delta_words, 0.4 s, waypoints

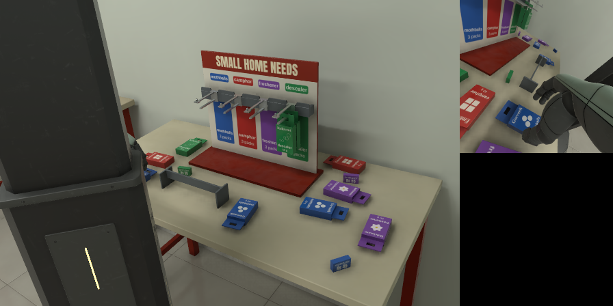R -396 687 1251, 8 99 12, 79 1 -61, 72, tips 19 10 149, 31 101 150, 8 101 150, -13 48 79. Base. Camera 1522, -4 47 88, 100 9 0

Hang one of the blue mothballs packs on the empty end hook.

R left 1 down 55 away 1 tipnear 2 tipleft 1 open 1t500500500i500500500m500500500r500501500 B500500500
